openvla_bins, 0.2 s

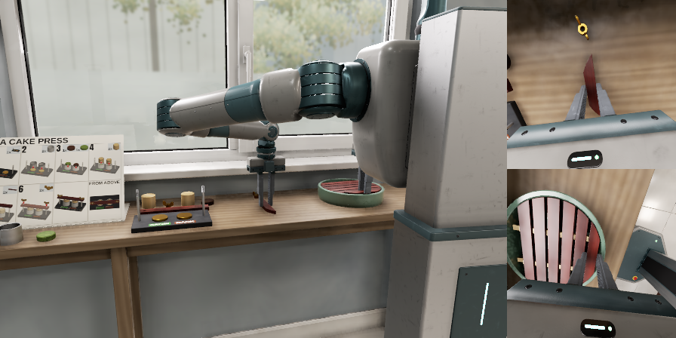R 409 73 1261, 0 98 21, 30 21 -93, 24. L 44 120 1238, 0 98 21, 97 -5 26, 24. Base. Camera 401, 0 -98 -21

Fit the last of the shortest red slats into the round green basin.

128 128 128 128 128 128 0 127 112 124 128 128 128 0 128 128 128
